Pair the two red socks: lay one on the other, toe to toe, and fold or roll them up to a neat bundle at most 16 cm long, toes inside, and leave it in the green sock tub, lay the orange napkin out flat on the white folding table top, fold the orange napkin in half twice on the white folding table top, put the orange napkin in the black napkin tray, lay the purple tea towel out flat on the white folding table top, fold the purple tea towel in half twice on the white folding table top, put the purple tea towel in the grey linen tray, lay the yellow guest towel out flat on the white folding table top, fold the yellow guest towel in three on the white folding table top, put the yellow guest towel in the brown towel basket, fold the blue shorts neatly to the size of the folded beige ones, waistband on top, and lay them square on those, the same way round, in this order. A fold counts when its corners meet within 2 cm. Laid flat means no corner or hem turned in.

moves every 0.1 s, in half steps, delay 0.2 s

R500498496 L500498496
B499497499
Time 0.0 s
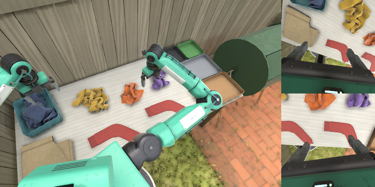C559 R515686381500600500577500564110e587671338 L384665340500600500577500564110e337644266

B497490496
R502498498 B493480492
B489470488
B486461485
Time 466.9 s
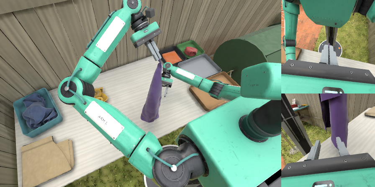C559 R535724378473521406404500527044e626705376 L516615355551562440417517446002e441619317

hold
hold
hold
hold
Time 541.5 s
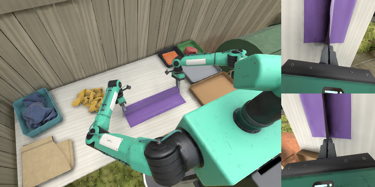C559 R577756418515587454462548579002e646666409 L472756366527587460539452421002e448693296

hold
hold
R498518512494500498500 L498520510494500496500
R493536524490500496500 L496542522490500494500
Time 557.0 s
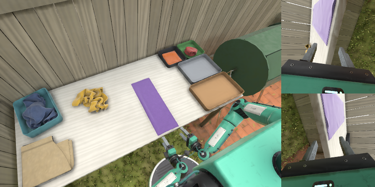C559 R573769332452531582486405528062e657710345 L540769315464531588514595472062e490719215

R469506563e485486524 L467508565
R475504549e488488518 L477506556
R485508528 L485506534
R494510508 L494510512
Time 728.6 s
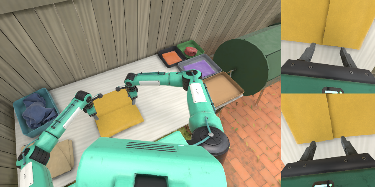C559 R483750384499599488456510589070e568663364 L422750353511599494544490411070e381687270

hold
hold
hold
R496500504506492500505 L504500492504492506504
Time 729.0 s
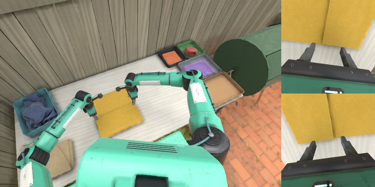C559 R484750383499599488456510589070e568663364 L422750353511599494544490411070e381687270

R490500512514484498503 L508502484506486512503
R486500516518482498500 L510502480508484516500
R486502518516482500503 L510502480508482514500
R479506524510476500500 L518504478504476508503
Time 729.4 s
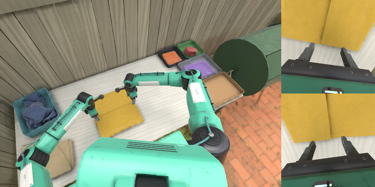C559 R482750385500600494450505586073e567662364 L423750352505600497550495414073e380688269

R471508527504468500503e454500503 L527506477500468504506
R467508527502464500500e448500503 L531508477500466500500
R467508527502464500503 L531510477500466500503
R465508523500466500500 L530510479500466500500
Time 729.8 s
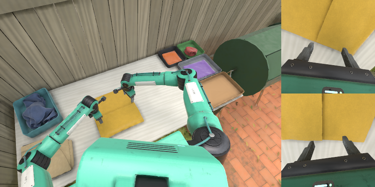C559 R477752391500600500434500575079e561662365 L427751347500600500567500425079e381691267

R464506521500466500503 L534508481500464500503
R462506519502466500500 L534508483500464500500
R462506517502464500503 L534508487500466500503
R462506513500464500500 L534508489500466500500
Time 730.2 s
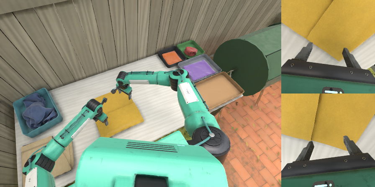C559 R470754396501600500417501555085e551663365 L434754343500600500584500445085e385696264

R464508509500466500503 L536510491500466500503
R462508507502466502500 L538508495500464500500
R464508505502466502503 L534508497500464500503e528516509
R464506503500466500500 L536508499500466500500
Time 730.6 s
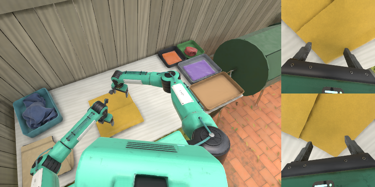C559 R461756400501600500405501532091e541665363 L442756341500600500595500468091e390701263

R460506501500464500503 L534508503500466500503
R462506499502464500500 L536508505500466500500
R464508495502466500503e446504483 L534508507502466500503
R466506491500466500500e448504481 L534506509502466500500
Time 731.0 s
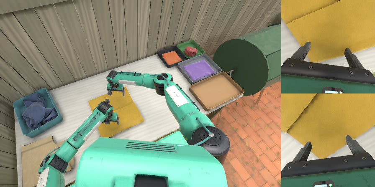C559 R453758401500600500400500506097e531667361 L449758342500600499600500494097e397704264

R466504489500466500503e450506479 L534508509500464500503
R468508487500466500500 L536508511500464500500
R468508487502466500503 L534508515500466500503
R470508485502464502500 L530508519500466500500
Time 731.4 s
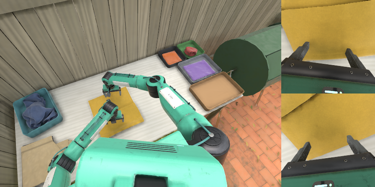C559 R446760399500600500402500480103e521667357 L456760344500600500598500521103e405708266

R474510485500468502500 L526510519500468500500
R484528490500480500500 L516526510502480500500
R494546494 L506540502
R502538494 L500536498
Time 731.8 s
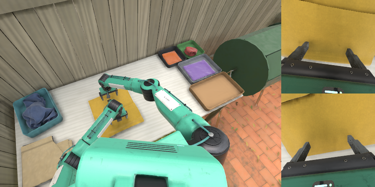C559 R439763397500600500410500457106e514669353 L462763348500600499590500543106e414710268

R502518496 L500518498500500500500
R502506498 L502508498
R502504496
L500504498
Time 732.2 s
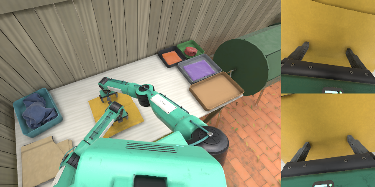C559 R439770397500600500410500456106e508674348 L462769348500600500590500544106e416711268

hold
hold
R516504496500514500500 L488504488500514500500
R530504497500528500500 L476504479500530500500
R538504497500536500500 L469504475500536500500
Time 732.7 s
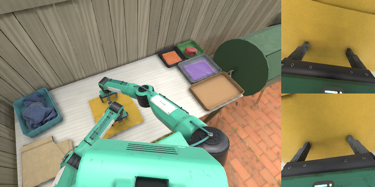C559 R439770397500600500410500456106e507674347 L463769348500600500590500544106e416711268

R540506495500538500500e542498521 L467502475500536500500
R540504493500536500500e540496521 L466502477498536500500
R540504491500536500500e542500519 L464504481498536502500
R538504489498538500500e542504515 L466504483500536500500
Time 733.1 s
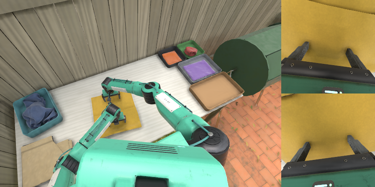C559 R445770397500600501403500477106e516674352 L457769344500600500597500523106e409710265

R538506487498536500500e540504513 L464502485500536500500
R538506485498536500500 L464504487500536500500
R540506483500536500500 L466504489500536500500
R538506479500536500500 L466504491498536502500e468480501
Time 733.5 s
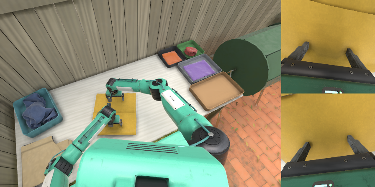C559 R452770395500600501400500503106e526672357 L450769341500600500600500497106e401708262

R539504475498536500500 L466504493498536502500e468478503
R537504473498536500500 L466504497500536500500
R537504473498538500500 L466504499500536500500
R535506471500536500500 L468504499500536502500
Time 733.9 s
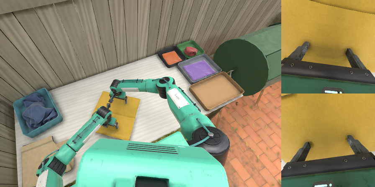C559 R459770392500600501404499528106e536672360 L444769340500600500596500472106e394704262

R535506469500536500500 L470506501500536500500
R533506467498536498500 L470506503498536500500
R531506467498536500500e530500503 L472504505498536502500
R529504465500536500500 L474504507500536502500
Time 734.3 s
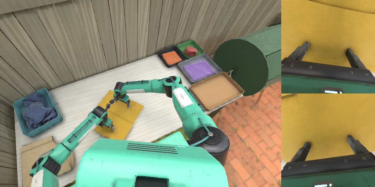C559 R466770386500600501415499552106e545672361 L438769341500600501585500448106e389701262

R531504463500536500500 L472504509500536500500
R527504461498536500500 L476504509500536500500
R525504459498536500500 L478504512500536500500
R521504456500536500500 L478504514500536500500
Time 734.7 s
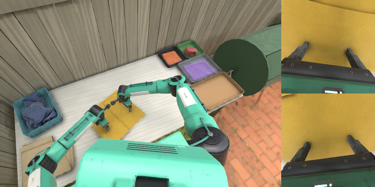C559 R472770380500600501431499572106e552672362 L433769343500600500569500428106e386698264

R519504454500536498500 L480504516500536502500
R519504454500536498500 L484504516500536502500
R517504454500536500500 L486504518500536500500
R515504452498536500500 L488504518500536500500
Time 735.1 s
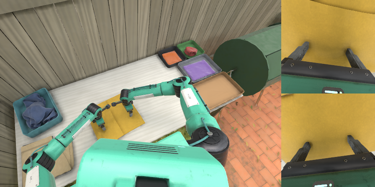C559 R476770372500600500452500588106e558673361 L428769346500600500548500412106e385694266

R511504450498536500500 L490506518500536500500
R509504450500536500500e508512492 L494506518500538500500
R509504450500536500500 L494504520500538500500
R507504452500536500500 L498504520500536500500
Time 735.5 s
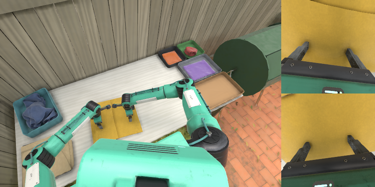C559 R478770363500600500476500597106e563676359 L426769350500600500525500403106e385692270

R505502450500536500500 L500506522500536500500
R503502450498536498500 L502506520500536500500
R499502450498538498500 L504504520502538500500
R497502452500536500500 L506504520502536500500
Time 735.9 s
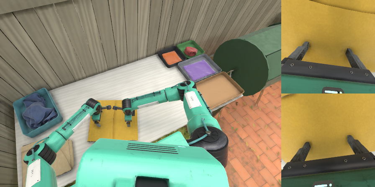C559 R479770353500600500501500600106e565679357 L425769355500600500499500400106e387689274

R497502452500536500500 L508504518500536500500
R497502450500536500500 L512504516500536500500
R495502448500536500500e492520488 L514504514500536500500e517490524
R495502444500536500500 L520504506500538500500e514490520
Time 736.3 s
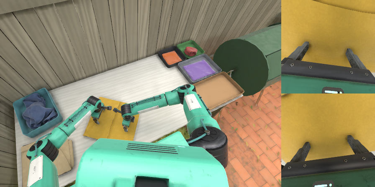C559 R479770344500600500528500596106e565683354 L427769359500600500473500404106e389687278

R495502440498534500500 L524504501500538500500
R493502438498536500500 L528504497502536500500
R493500438500536498500 L530504495502536500500
R491500440500536498500 L532504493500536500500
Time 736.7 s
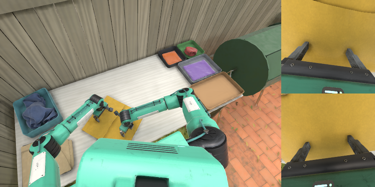C559 R477770333499600500551500586106e565688351 L430769361500600500449500414106e391685282

R489500442498536500500 L536504491500536500500
R489502444498536500500 L540502491500538500500
R489502444500534500500 L540502489500538500500
R487502448500534500500 L540504487500536500500
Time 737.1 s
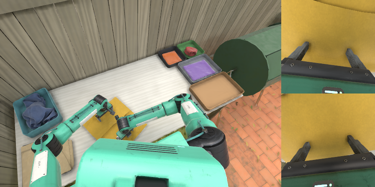C559 R475770321500600500572500569106e562695346 L437769361500600500429500430106e393685283

R487502452500534500500e481526476 L538504487500534500500
R491502468500522500500 L526504491500522498500
R498502486 L510504494
hold
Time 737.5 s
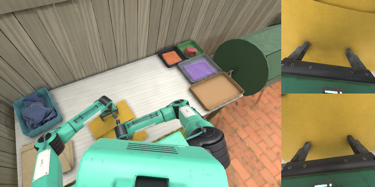C559 R472770311500600500587500549106e559701340 L445769359500600500413500450106e396685285

hold
R504504488498502500500 L506504488500504500500
R506504478498504500500 L512504480
R509504470498504498500 L517504474498506500500
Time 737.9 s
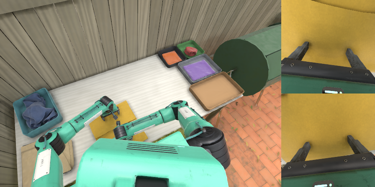C559 R472770310500600501589500546106e558702340 L446769358500600500412500453106e396685285

R509504464500506500500 L521504470498508500500
R511504464500506500500 L521504470500508500500
R511504464498506500500 L521504470500506500500
R511504468498506500500 L517504472500506500500
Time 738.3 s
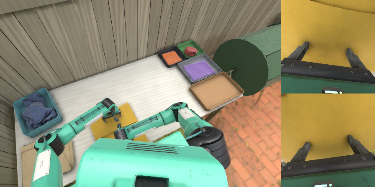C559 R473770304499600500591500542106e559704338 L449769354500600500410500457106e395685284

R509504474 L515504476498506500500
R506504482500502498500 L508504482
L504504490
hold
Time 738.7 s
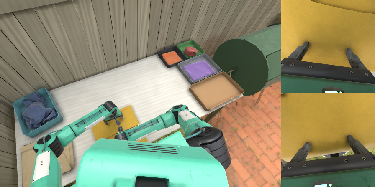C559 R474770299500600500592500540106e559706335 L453769350500600500408500461106e394686283

R502504496498500500500
hold
hold
hold
R504478496500500500497 L500482496500500500497
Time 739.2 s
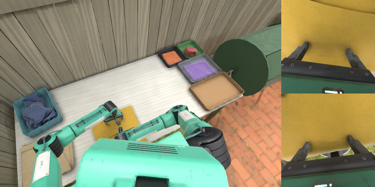C559 R474770299500600500592500539106e559706335 L453769349500600500408500461106e394686283

R506456496500498500500 L498458494500498500495
R512446502500488500500e501476526 L486450490500488498500e472478497
R522452504502474498497 L478456484500476498500
R528466507502468498500 L472468481500468496500
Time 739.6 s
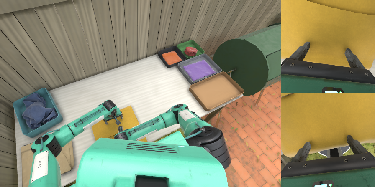C559 R475764299500600500591500541103e560706336 L452764349500600500409500459101e392685283

R530476507502468496497 L474476479500468496496
R532482507504468494500 L476482477502468494500
R532484505506468494500 L479484476504468494500
R532486505506468494500 L477486473504468494500
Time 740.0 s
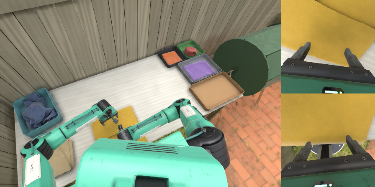C559 R481757301502600502580498560097e562700342 L447758345503600501420503440097e385683278

R532486505508468494495 L477486469506468492495
R534486507510468494500e504474522 L477486467508468492500
R534488507510470494500e504472522 L479488466508470492500
R532490507510470494500 L483490462508470492500
